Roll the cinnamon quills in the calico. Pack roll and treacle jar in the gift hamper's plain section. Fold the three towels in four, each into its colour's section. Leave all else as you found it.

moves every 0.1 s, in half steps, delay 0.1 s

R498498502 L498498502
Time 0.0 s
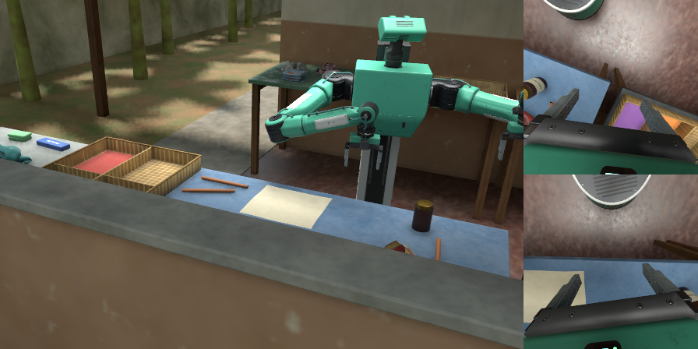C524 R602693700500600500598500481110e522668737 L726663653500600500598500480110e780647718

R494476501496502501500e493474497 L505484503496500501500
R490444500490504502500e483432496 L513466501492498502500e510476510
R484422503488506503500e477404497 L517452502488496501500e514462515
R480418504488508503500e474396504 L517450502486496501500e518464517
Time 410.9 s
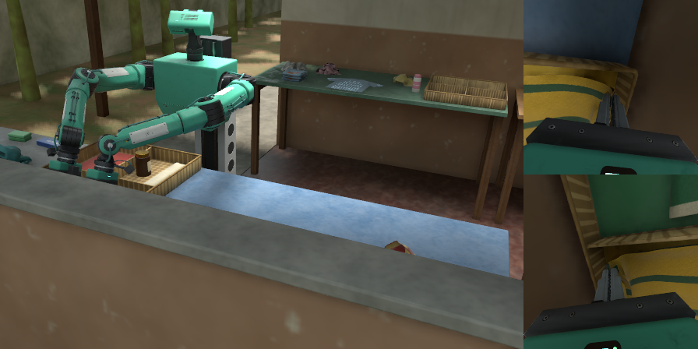C524 R331703636484591462536542584002e326628747 L367703620483591461464458417005e457637689

R498498502 L498498502
hold
L500498502
hold
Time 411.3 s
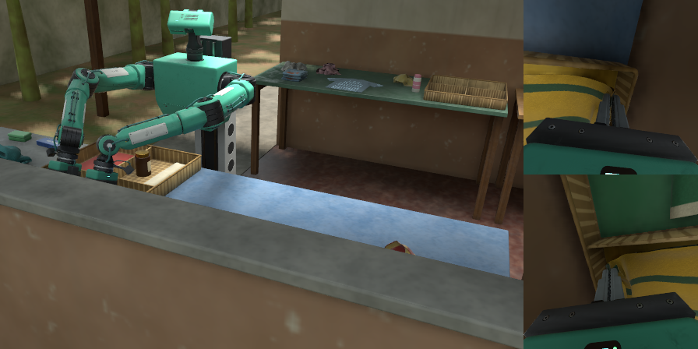C524 R331703636484591462536542584002e326628747 L367703620483591461464458417005e456638689

hold
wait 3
R511498524506500499500 L511496524507500496500
R520498547513500495500e491488504 L522496544517500492500
R524496554519500492500e491488506 L527494551519500492500
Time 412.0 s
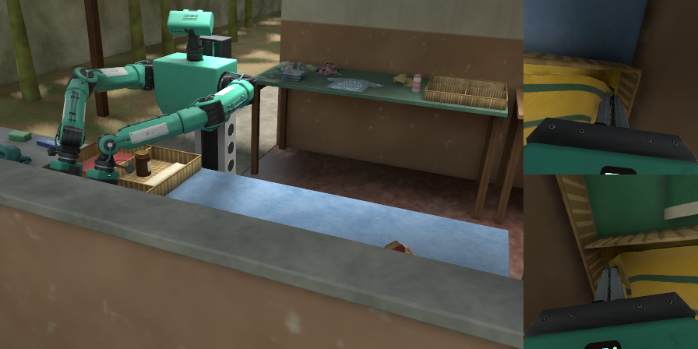C524 R333703641485593466537537585002e324626748 L369703625486593467463464415005e458637688

R524498552519500492500e493496504 L525498550519500492500
R520508547517500492500e494506501 L522508544519500492500
R515516540515500493500 L517514539517500492500
R512516536515500495500 L516516537515500493500
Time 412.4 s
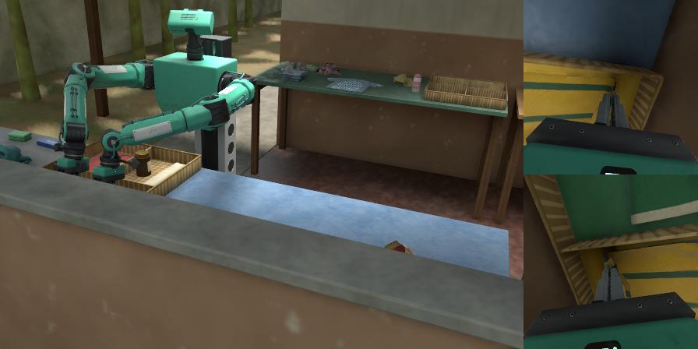C524 R337705650490597478538524589002e322624750 L374704634491597479461477411005e462636687

R514514538515500495500 L516514537515500493500
R516512537515500495500 L516514537515500495500
R516514537515500493500 L516514535513500495500
R515514533511500494500 L515516532511500496500
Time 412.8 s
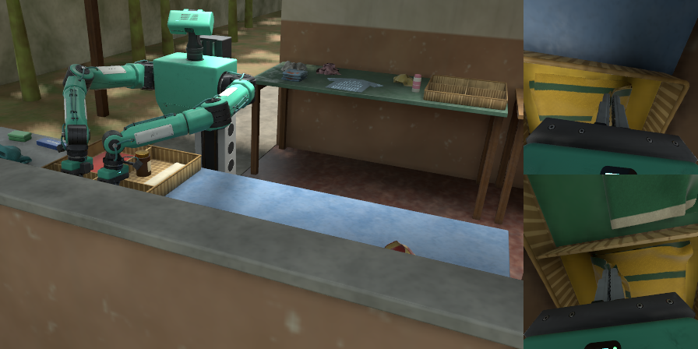C524 R341708658495599489539512591002e320626751 L377708642495599490460488409005e464638687

R512514528509500496500e503508497 L512516528509500496500e494508501
R512514526509500496500 L512516526509500496500
R509512525508500498500 L511514524507500496500
R506506517506500499500 L507508515505500497500
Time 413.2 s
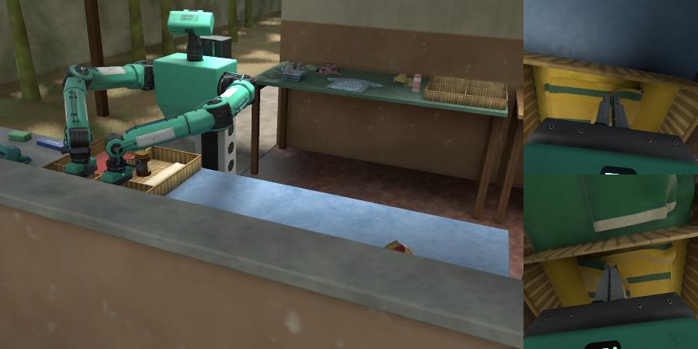C524 R343712663498600496539505592002e319627751 L380712647498600496460496408005e465639686

hold
L500498502
hold
hold
hold
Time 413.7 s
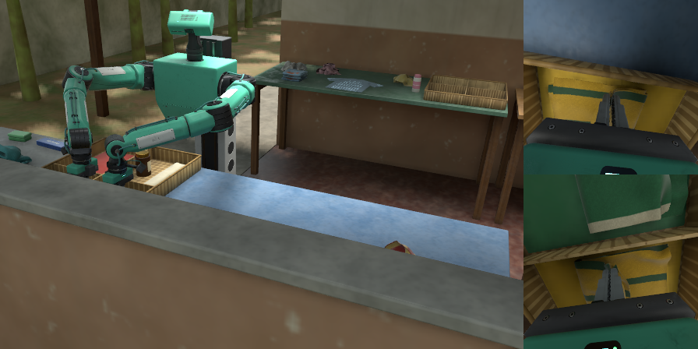C524 R343712664498600497539504592002e319627751 L380712648499600497460497408005e465640687

hold
L503496503
hold
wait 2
R503502514 L505500513
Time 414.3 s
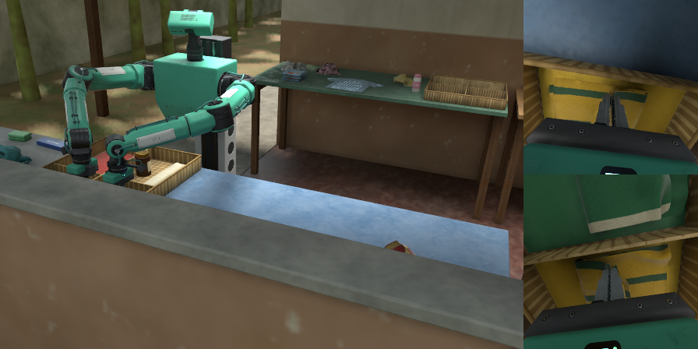C524 R343712664498600497539504592002e319627751 L380712648499600497460497408005e465640686

R505504525502500498500 L507504525502500500500
R509504531503500497500 L511504530504500499500
R509504531 L511502530503500497500
R511504530504500499500 L510504528
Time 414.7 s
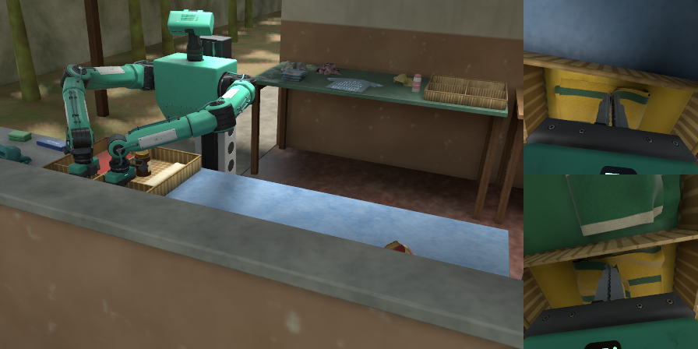C524 R345713669499600498539502592002e316626753 L382713653499600499460498408005e468640686

R509504531504500499500e495496503 L511504530504500499500
R510504528 L511504530
R514504528 L510504528
R514504526 L512506526
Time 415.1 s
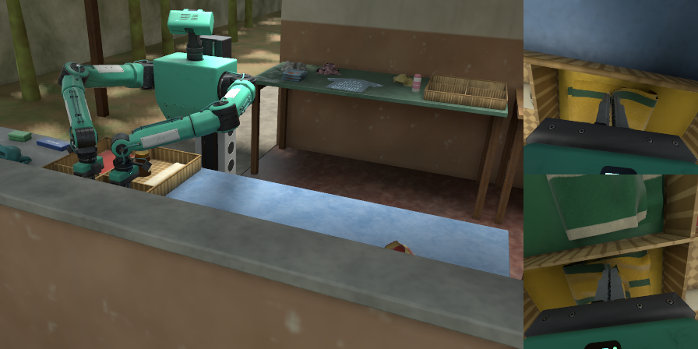C524 R347715674500600500539500592002e314624755 L384714659500600500460500408005e472640685

R511504524 L510506527
R510504527 L510506527e504498499
R510502527 L511504524
R506500517 L507500515
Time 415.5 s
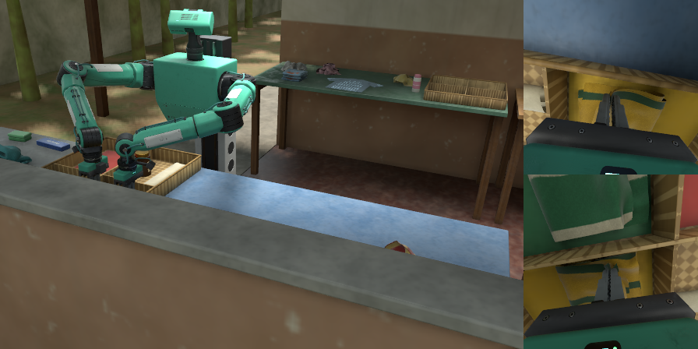C524 R350716680500600500540501592002e312622757 L386716664500600500460500408005e475639685

R502500508502500500500 L504500507
R500500502
hold
hold
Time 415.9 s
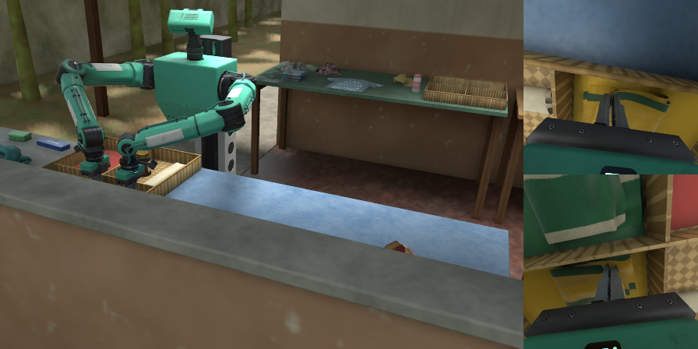C524 R350716681500600500540500592002e311623757 L386716665500600500460500408005e475639685

hold
R500504500 L500504502
R500510500 L500510500
R500514500 L500512500500502498500
R500512500498500500500 L500510502
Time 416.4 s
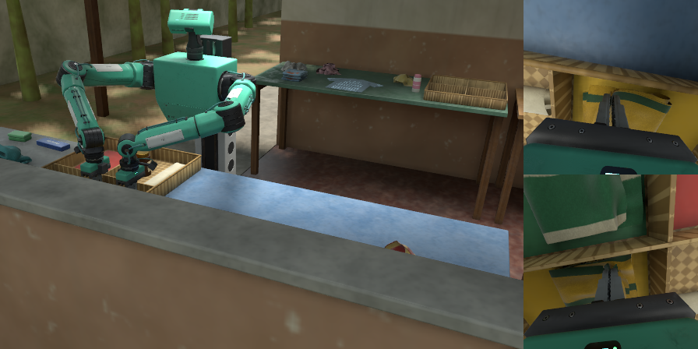C524 R350718681500600500540500592002e312624756 L386718665500600500460500408005e474640685

R500510500 L500510502
R500508500 L500508500
R500508498 L500508498
R500508498 L498510498
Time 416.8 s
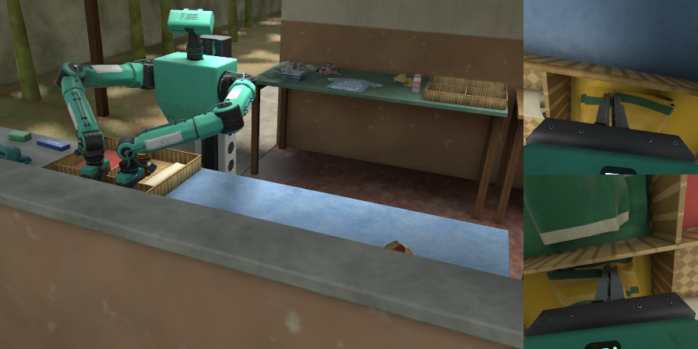C524 R350720680500600500540500592002e312626756 L386720665501600500459500409005e474641685

R500510498e509508492 L500512498
R498510498 L500510498
R498508500
hold
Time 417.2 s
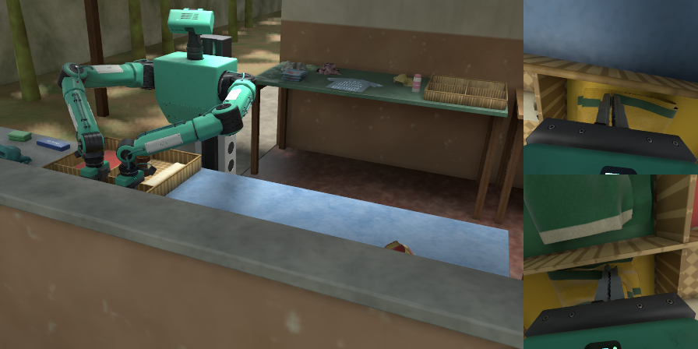C524 R350722679500600500539500592002e313626755 L386722664501600500459501409005e473642685

hold
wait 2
L500500502498500500500
R500502502 L500502502496500501500
R500504502498500500500 L500502502496500501500
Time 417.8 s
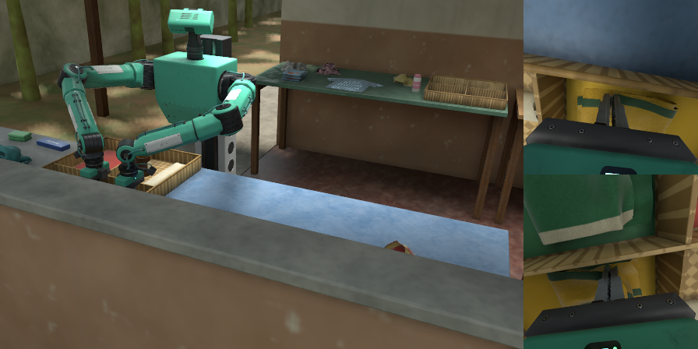C524 R350722679500600500539500592002e313626755 L386722664500600499459499409005e473642685

L500502502497500503500
R500502502498500500500 L500502502497500503500
R501500504496500501500 L500504502496500501500
R501502504 L500504502496500501500
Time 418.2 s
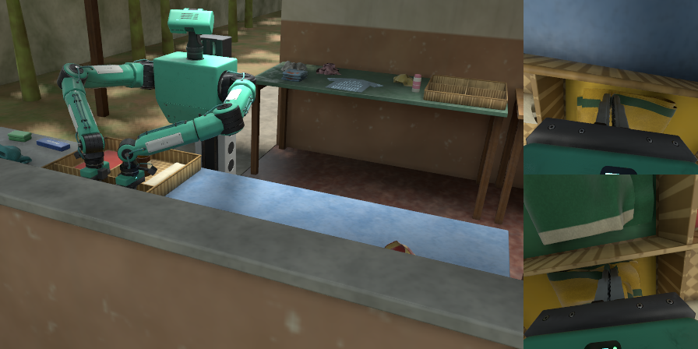C524 R350722679499600498540502592002e312625756 L386722664499600496459496409005e474642685

L500502502
R500502502500500500514 L502502502500500500514
R501502506500500500507 L503502505502500500505
R502502508502500500507 L504502507
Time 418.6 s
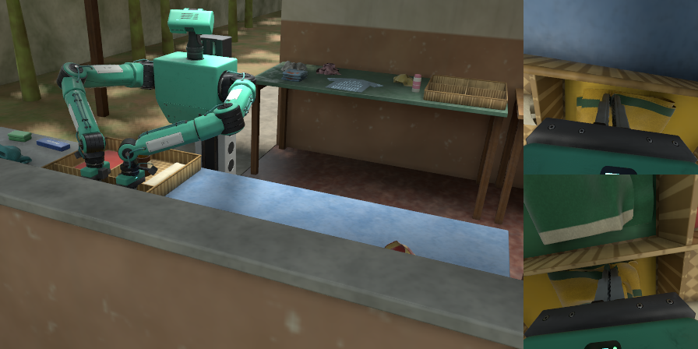C524 R350722679499600497539503592016e312625756 L386722664498600495459495409018e475642685

R504500509 L504500507500500500505
R504500507500500500505 L504500507500500500510
R504500507 L504500509
R504500509500500500506 L502502510502500500505
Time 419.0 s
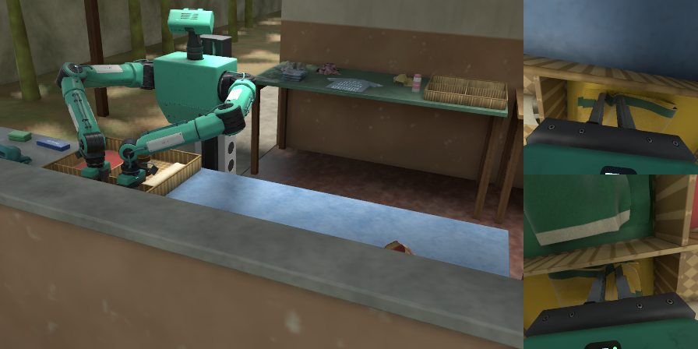C524 R350722681499600497540503592018e312625756 L386722665498600495459495409020e476642685

R504500509 L502502508
R502502508500500500506 L504504507500500498506
R502500508 L504504509
R504500509502500500505 L504504509502500500505
